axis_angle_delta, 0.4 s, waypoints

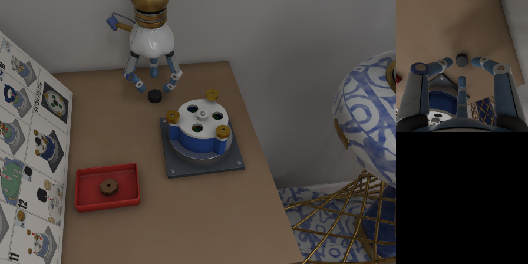R 545 -191 50, 1 0 -100, -90 -43 -1, 43, tips 0 -29 147, 26 15 147, -25 15 147. Base. Camera 568 404 565, -14 -64 -75, -99 16 5

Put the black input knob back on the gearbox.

position: 0.0 0.1 -3.4; rotation: -0.87 0.49 0.08 0.4; gripper: 4.3; thumb: 0.0 0.0 0.0; index: 0.0 0.0 0.0; middle: 0.0 0.1 0.0
base: 0.0 0.0 0.0
